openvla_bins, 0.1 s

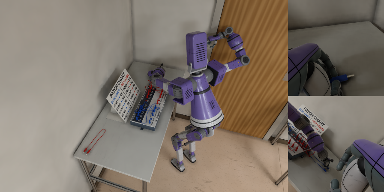R 591 -447 1940, -26 68 68, -97 -19 -18, 10, tips 18 29 107, 17 65 108, 7 44 74, -10 40 66. L 89 -224 2318, 8 30 95, 99 10 -11, 0, tips 18 -35 106, 19 -56 108, 7 -44 65, -10 -41 57. Base. Camera 1466, -1 -71 -70

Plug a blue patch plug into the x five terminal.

128 128 128 128 128 128 28 128 128 128 128 128 128 128 128 128 128 128 128 128 126 126 128 128 128 1 128 128 128 128 128 128 128 127 127 128 128 128 128 128 128
